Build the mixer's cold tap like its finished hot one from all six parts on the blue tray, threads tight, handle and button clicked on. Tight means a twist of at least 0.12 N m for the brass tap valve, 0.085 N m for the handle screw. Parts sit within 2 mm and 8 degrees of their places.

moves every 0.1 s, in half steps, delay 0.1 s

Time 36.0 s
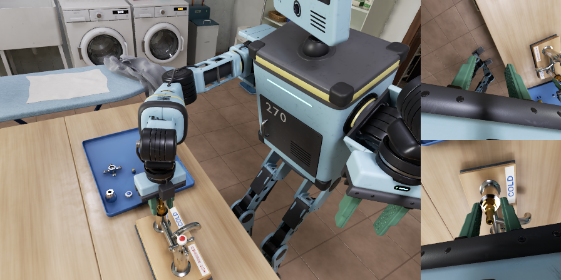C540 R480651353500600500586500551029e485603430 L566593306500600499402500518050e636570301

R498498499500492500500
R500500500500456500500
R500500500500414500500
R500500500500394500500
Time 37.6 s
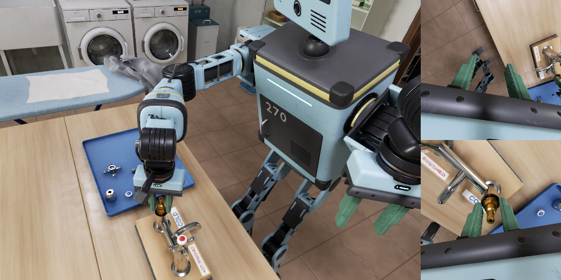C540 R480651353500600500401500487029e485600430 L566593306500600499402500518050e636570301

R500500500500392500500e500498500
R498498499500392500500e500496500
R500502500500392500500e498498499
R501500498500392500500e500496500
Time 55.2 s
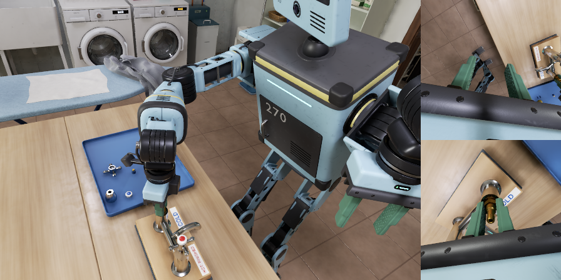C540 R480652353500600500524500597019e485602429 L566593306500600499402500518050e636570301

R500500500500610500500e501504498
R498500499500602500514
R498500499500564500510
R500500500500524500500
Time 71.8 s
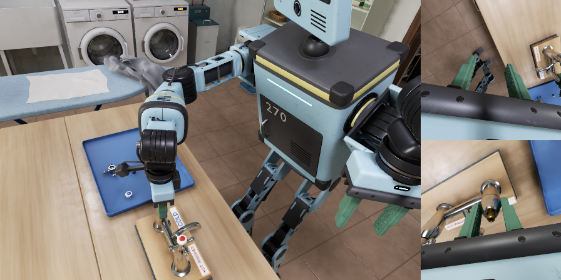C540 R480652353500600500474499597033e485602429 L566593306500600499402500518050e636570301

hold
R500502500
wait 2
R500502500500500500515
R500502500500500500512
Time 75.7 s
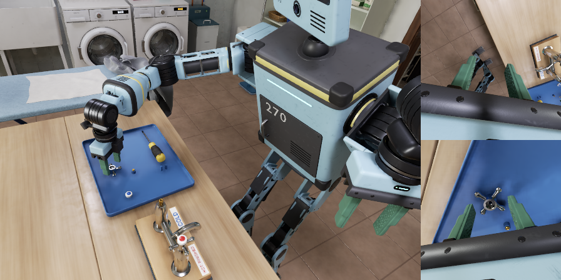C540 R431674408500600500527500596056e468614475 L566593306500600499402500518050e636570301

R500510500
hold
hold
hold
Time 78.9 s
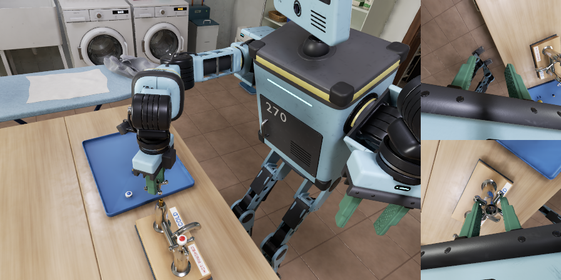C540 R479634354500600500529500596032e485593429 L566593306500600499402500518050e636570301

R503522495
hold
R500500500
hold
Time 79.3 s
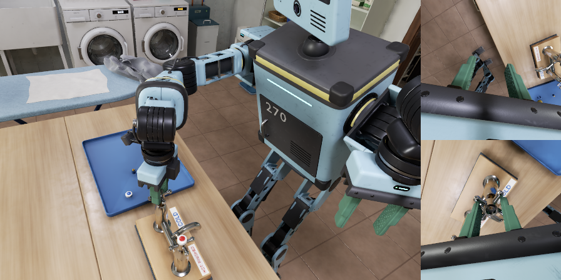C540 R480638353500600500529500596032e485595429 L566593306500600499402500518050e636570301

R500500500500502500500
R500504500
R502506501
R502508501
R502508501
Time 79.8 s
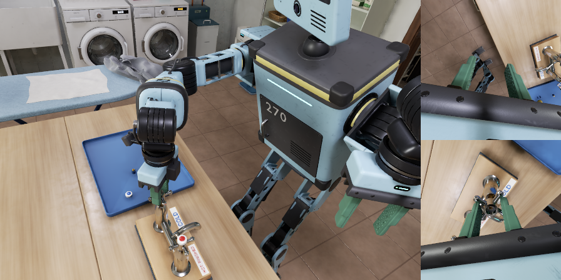C540 R480639353500600500530500596032e485596429 L566593306500600499402500518050e636570301

R501508498
R501508498
R500508500
R500508500
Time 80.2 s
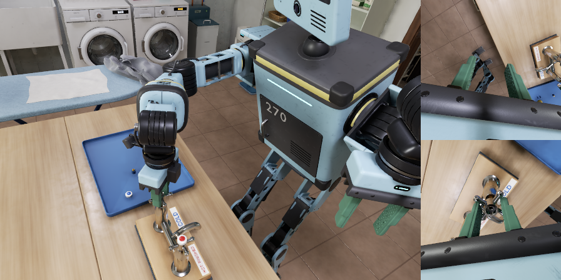C540 R480641352500600500530500595032e485597429 L566593306500600499402500518050e636570301

R499508502
R500510500
R500510500
R500508500
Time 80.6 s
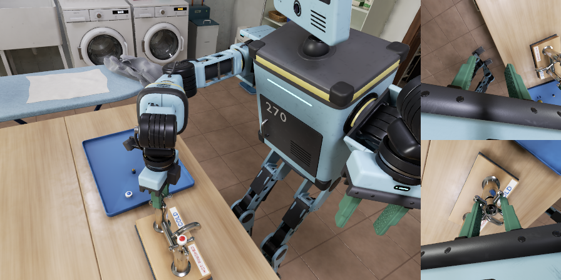C540 R480643353500600500530500595032e485598429 L566593306500600499402500518050e636570301

R499506502
R500504500
R500506500
R500506500
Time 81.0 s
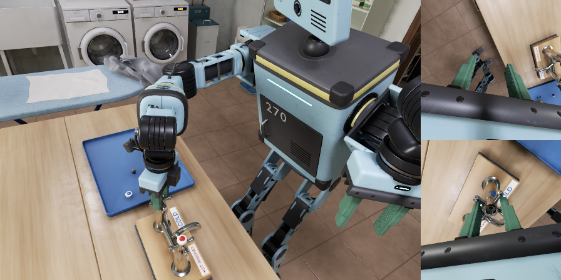C540 R480644353500600500530500595032e485598429 L566593306500600499402500518050e636570301

R500508500
R498510499
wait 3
R501506498
R501502498
hold
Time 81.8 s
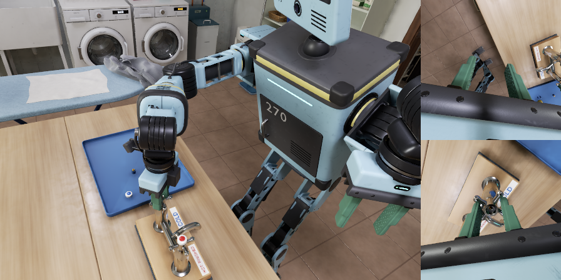C540 R480644353500600500530500595032e485598429 L566593306500600499402500518050e636570301

hold
hold
R501500498
R501498498
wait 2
R501498498500500500514
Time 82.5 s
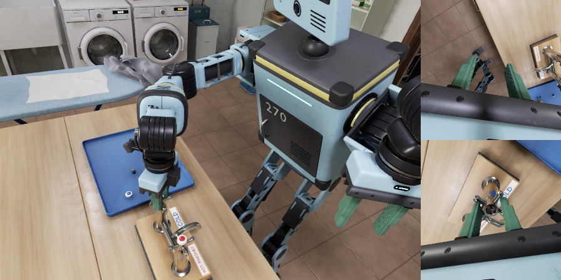C540 R480644353500600500530500595032e485598429 L566593306500600499402500518050e636570301

hold
hold
R500500500
R499488502
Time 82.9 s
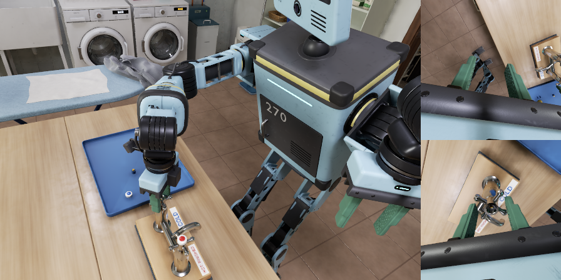C540 R480643352500600500530500595046e485598429 L566593306500600499402500518050e636570301

R499464502
R493446512500498500500
R484440533500494500503
R467456557500484500491e460478553
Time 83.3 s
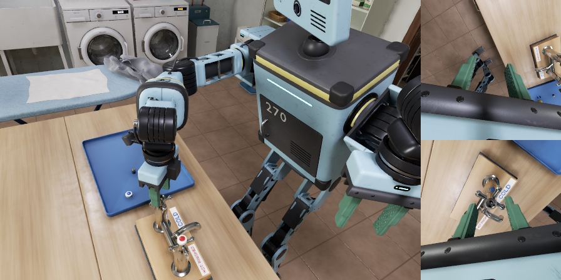C540 R479635354500600500529500596048e483594431 L566593306500600499402500518050e636570301

R453490577500470500500e448496574
R447522588500464500482
R446534589501464498500
R449538588501466498476
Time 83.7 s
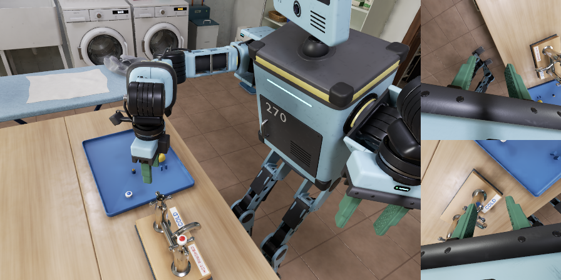C540 R470634371499600500508501600049e472596449 L566593306500600499402500518050e636570301

R451536585501468498500
R453538586502470501479
R452540583502468501500e482514583
R456548576500466500493
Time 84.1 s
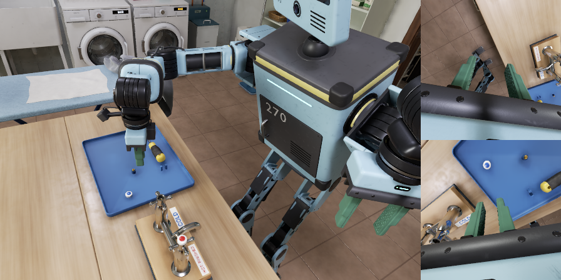C540 R459642389499600500484500599020e467601467 L566593306500600499402500518050e636570301

R460556569500464500500
R469562561501470498500
R477560547501482498500
R484560533
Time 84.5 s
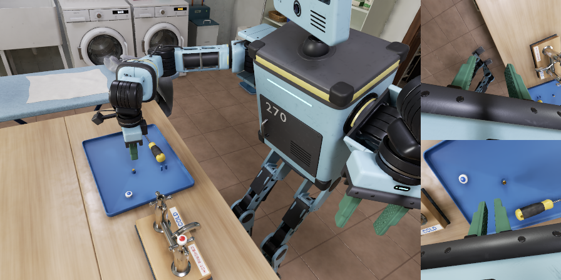C540 R451654403500600500461500592013e466606480 L566593306500600499402500518050e636570301

R488562521
R492558514499500502503
R493548508
R498532504500500500496
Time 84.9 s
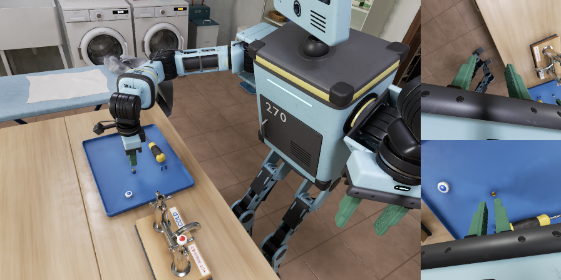C540 R449667408500600500460500591016e467612483 L566593306500600499402500518050e636570301

R500514500
hold
hold
hold
hold
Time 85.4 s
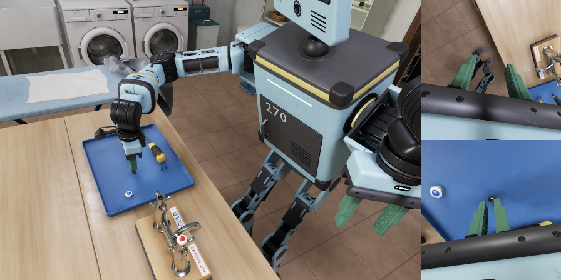C540 R449670408500600500460500592012e467613483 L566593306500600499402500518050e636570301

R500502500
R500506500
R499510502
R499512502
R499512502e500498500
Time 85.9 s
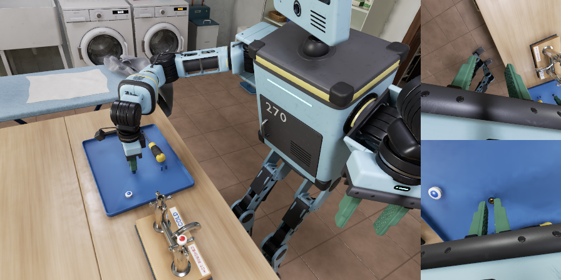C540 R449671408500600500460500592012e467614483 L566593306500600499402500518050e636570301

R500512500
R500508500
R502510501
R501508503
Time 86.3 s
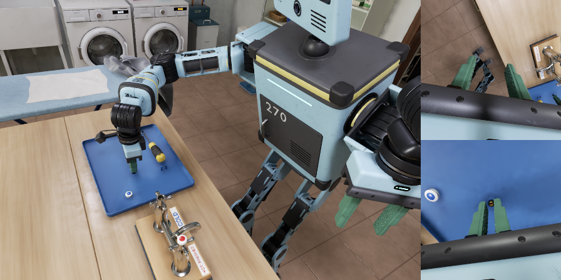C540 R449674408500600500460500592012e467614483 L566593306500600499402500518050e636570301

R502508501
R502506501
R500506500
R500506500
R500500500
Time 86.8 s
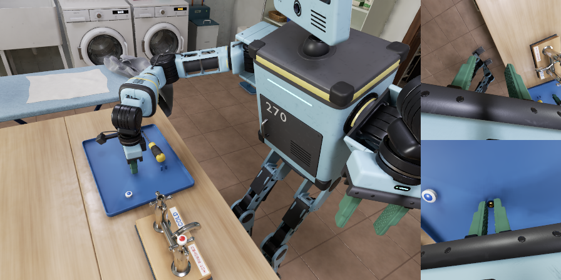C540 R449675408500600500460500592012e467614483 L566593306500600499402500518050e636570301

hold
hold
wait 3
R499500502
R499500502500500500495
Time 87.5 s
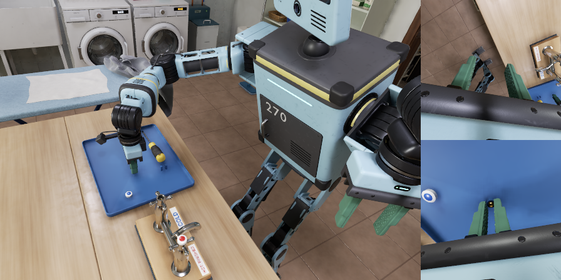C540 R449675408500600500460500592012e467614483 L566593306500600499402500518050e636570301

R499500502
hold
hold
R500500500500500500497
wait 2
R499474497
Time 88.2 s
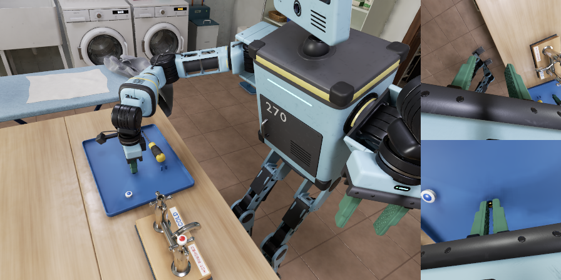C540 R449675409500600500460500592008e467614484 L566593306500600499402500518050e636570301

R503446490500496500500
R515430469500478500500
R529430447502458501500
R540432431502446501500
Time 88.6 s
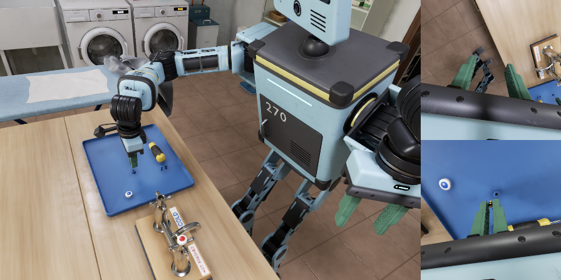C540 R452661403500600500446500584008e467609478 L566593306500600499402500518050e636570301

R547434423500438500500
R552438421500436500500e507464424
R552438421500436500500e513460423
R549438422500436500500e519462419
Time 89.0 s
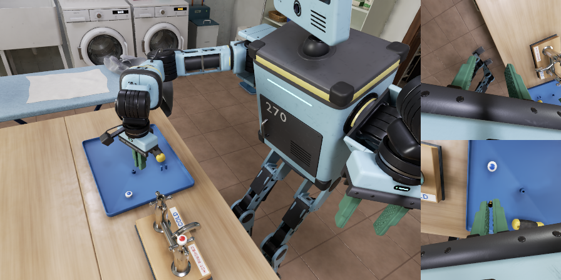C540 R462648386499600500414499550008e468602462 L566593306500600499402500518050e636570301

R545436422500436500500e524462419
R544436419500434500500e530460416
R544440419500434500500e537460415
R544444419500434500500e545460418
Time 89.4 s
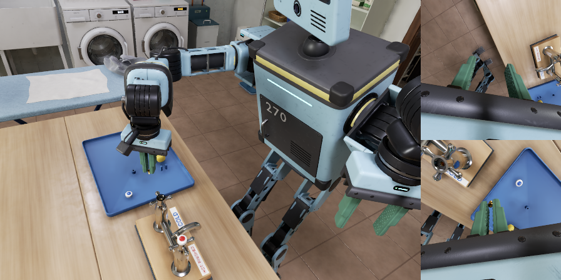C540 R472634369500600500400500504008e475593445 L566593306500600499402500518050e636570301

R541456425500436500500
R534484439500448500500
R524508452499462502500
R515532469499480502500
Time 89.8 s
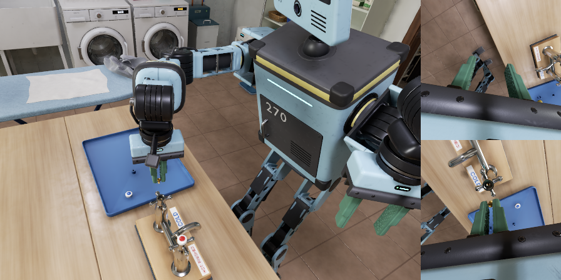C540 R480630355500600500406500466008e484589431 L566593306500600499402500518050e636570301

R506540485
R501528494498498499500
hold
hold
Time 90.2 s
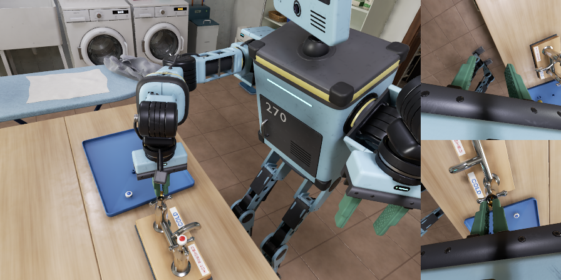C540 R480635353500600500407500462008e485592429 L566593306500600499402500518050e636570301

hold
R500502500
R498502499
R498504499
R498504499
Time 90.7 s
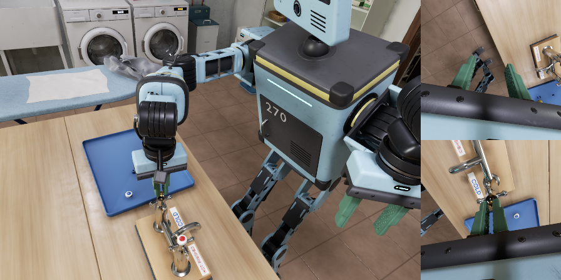C540 R480635353500600500407500463008e485592429 L566593306500600499402500518050e636570301

R497506501
R497506501
R498508499
R498508499
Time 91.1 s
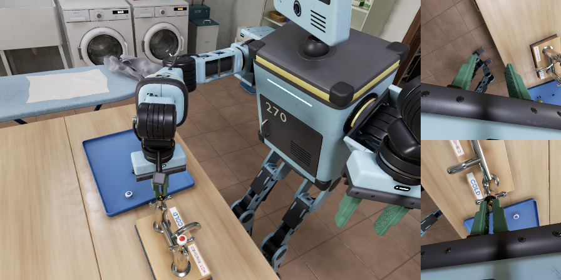C540 R480637353500600500407500463008e485593429 L566593306500600499402500518050e636570301

R499508497
R498508499
R500508500
R500506500
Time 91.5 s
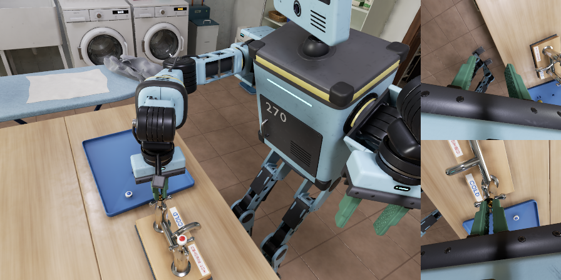C540 R480638353500600500407500463008e485594429 L566593306500600499402500518050e636570301

R500504500
R500506500
R502508501
R500500500
hold
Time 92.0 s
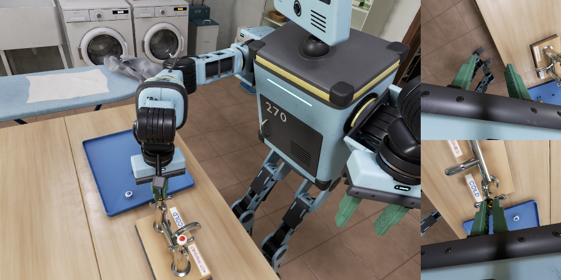C540 R480639353500600499407499463008e485594429 L566593306500600499402500518050e636570301

hold
hold
hold
hold
R501492503
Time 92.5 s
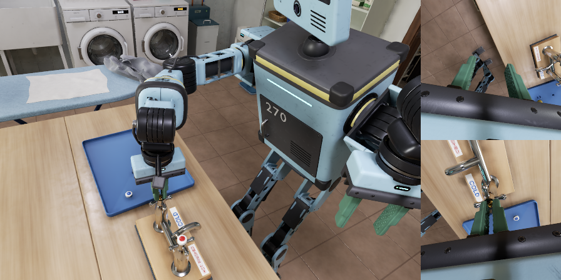C540 R480639353500600500407500463008e485594429 L566593306500600499402500518050e636570301

R501484503
R499480502
R500482500
hold
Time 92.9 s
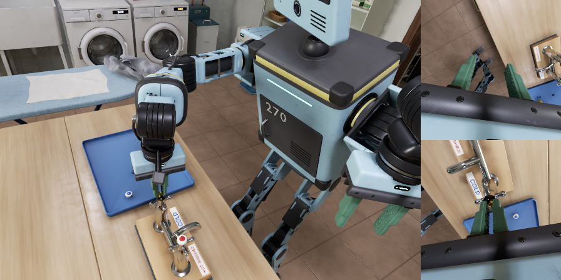C540 R480635353500600500407500463008e485592429 L566593306500600499402500518050e636570301

R500496500
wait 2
R500502500
R501504498
R503506499
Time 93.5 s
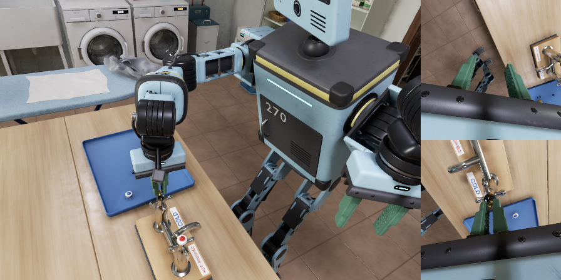C540 R480635353500600500407500463008e485592429 L566593306500600499402500518050e636570301

R502506501
R500506500
R500506500
R500508500
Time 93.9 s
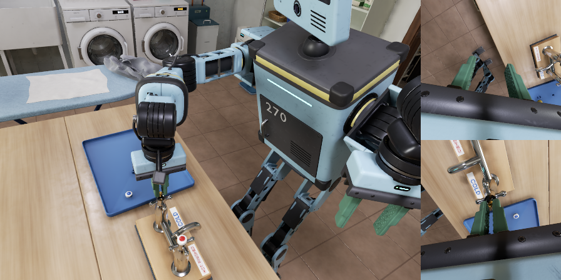C540 R480636353500600500407500463008e485593429 L566593306500600499402500518050e636570301

R500508500
R500508500
R500508500
R500508500
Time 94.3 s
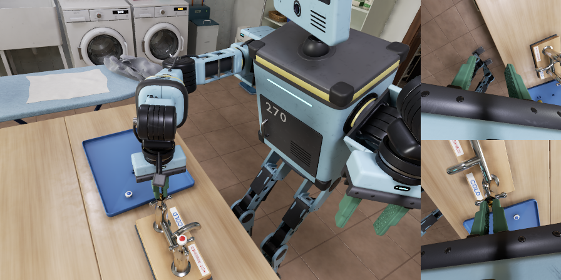C540 R480638353500600500407500463008e485594429 L566593306500600499402500518050e636570301

R500506500
R500504500
R500504500
R500504500
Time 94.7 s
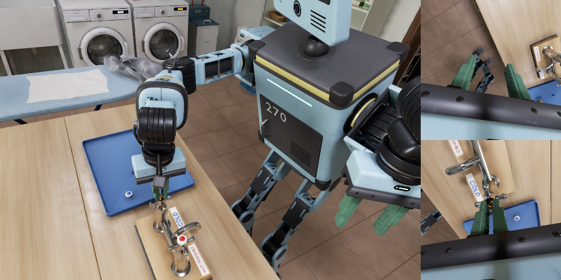C540 R480639353500600499407500463008e485595429 L566593306500600499402500518050e636570301

R500506500
hold
hold
R500504500502500501508 L500500500500484500500
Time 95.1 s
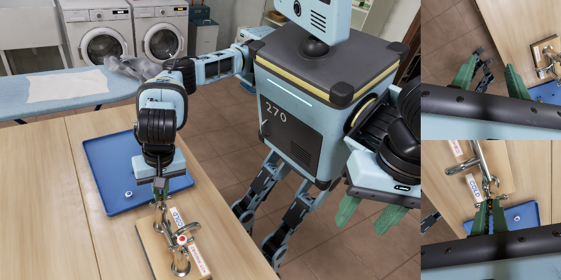C540 R480639353500600499407500463008e485595429 L566593306500600499402500518050e636570301

R501500503 L500500500500468500500
R500482509 L500500500500462500500
R496462520 L500500500500460500500
R488462551498498499500 L500500500500460500500
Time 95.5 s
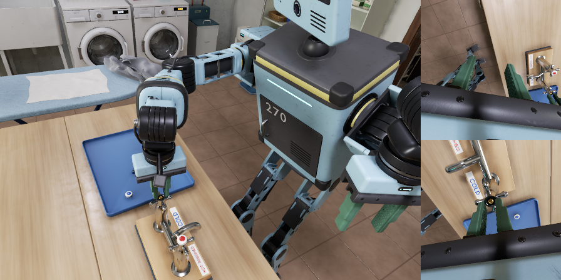C540 R480637354499600500407499463016e484594430 L566593306500600499400500496050e636570301

R478478582501496498503e446496578 L500500500500462500500
R472498597501496498500e445506593 L499500502500462500500e504494502
R473512599500496500500e452516597 L499498502500462500500e505492503
R474518602500496500500e458520602 L500498500499462502500
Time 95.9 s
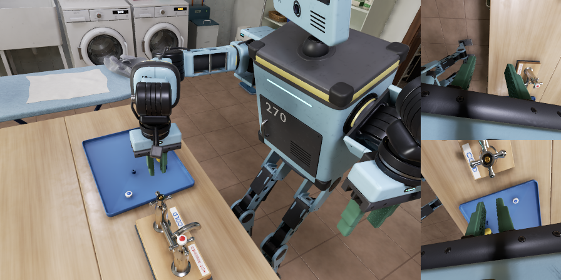C540 R475634374499600499408499460019e472594449 L566592306500600499407500464050e636569302

R474522606501494498503e464522603 L500504500500462500500
R473520604e471518603 L500500500500462500500
R473518599501496498500 L499498502500462500500
R473518599503496499500 L500500500500460500500
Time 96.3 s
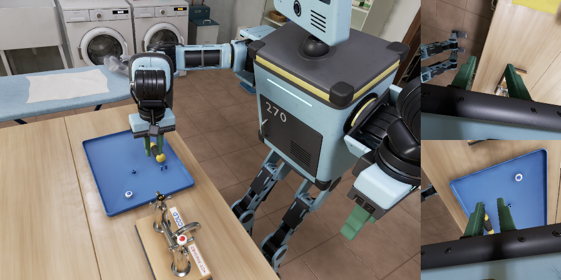C540 R470638393500600499410499457022e467597466 L566593306500600499419500442050e637569302

R472516601503494499503 L500500500500462500500
R472518601 L500500500500462500500
R472518601500496500500 L500500500500462500500e503492504
R475520600500494500500 L500500500500462500500
